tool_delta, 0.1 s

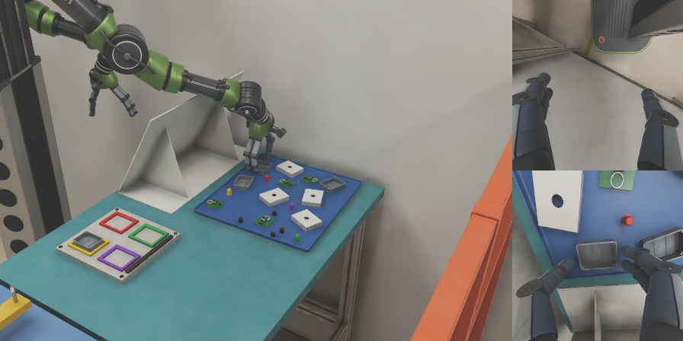R 19 800 1428, 0 100 0, -52 0 -86, 67, tips 0 -43 146, 12 41 147, -12 42 147. L -474 750 1667, 12 99 -3, -97 12 19, 126, tips 0 75 145, 12 -74 147, -12 -74 147. Base. Camera 1695, 0 50 86, 100 -1 0

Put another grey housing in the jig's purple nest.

R500500510500500500501t500500500i500500500m500500500 L500500500
